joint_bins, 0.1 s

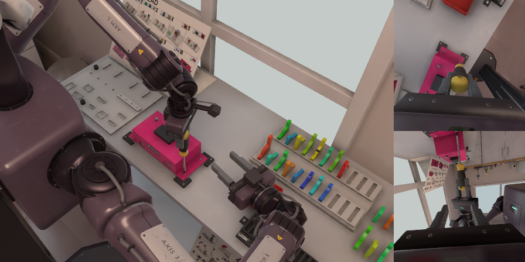R joints 86 100 -116 110 -9 70 54, 374 -269 237, 14 99 -6, -99 14 4, 50. L joints 131 -13 -122 98 -43 35 -43, 379 -113 191, 0 0 -100, -92 -39 0, 31. Torso joints 820. Base. Camera -76 -599 1038, 46 44 -77, 69 -73 0

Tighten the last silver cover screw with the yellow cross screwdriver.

128 128 128 128 128 128 128 117 127 128 128 127 127 128 83 0 128 128 128 128
